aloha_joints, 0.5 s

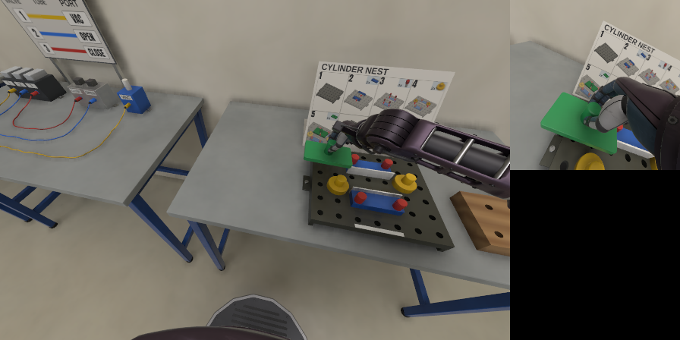R joints 90 51 -92 110 -129 60 -95, 567 -122 152, 14 30 -94, 98 -14 10, 19, tips 13 23 104, 19 55 105, 5 55 105, -8 36 47, -18 35 43. Torso joints 651. Base. Camera 127 13 519, 63 13 -76, 20 -98 0
[1.578, 0.884, -1.603, 1.929, -2.245, 1.040, -1.663, 0.23, 0.013, 0.023, 0.104, 0.019, 0.055, 0.105, 0.005, 0.055, 0.105, -0.008, 0.036, 0.047, -0.018, 0.035, 0.043, 0.651, 0.000, 0.000, 0.000]

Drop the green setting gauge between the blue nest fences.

[1.574, 1.217, -1.596, 1.964, -2.071, 0.894, -1.982, 0.05, 0.014, 0.047, 0.096, 0.018, 0.045, 0.102, 0.005, 0.043, 0.100, -0.008, 0.035, 0.048, -0.018, 0.035, 0.043, 0.652, 0.000, 0.000, 0.000]
